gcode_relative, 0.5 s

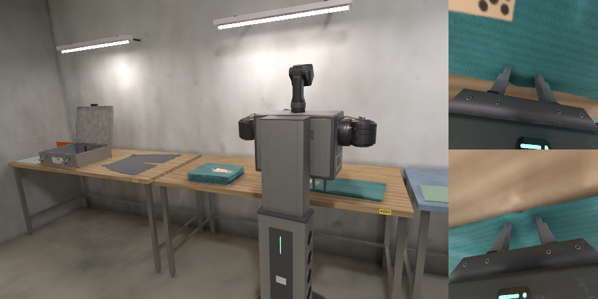R 624 -14 16, 0 0 -100, -3 -100 0, 49. L 406 -9 18, 0 0 -100, -2 -100 0, 51. Base. Camera -1199 -413 646, 82 53 -23, 54 -84 -6

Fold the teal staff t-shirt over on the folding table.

T1 G91 G1 X0.2 Y8.1 Z0.8 A0.0 B0.1 C0.0 S33.6
T2 G91 G1 X-0.1 Y8.6 Z-2.1 A0.0 B-0.1 C0.0 S33.0
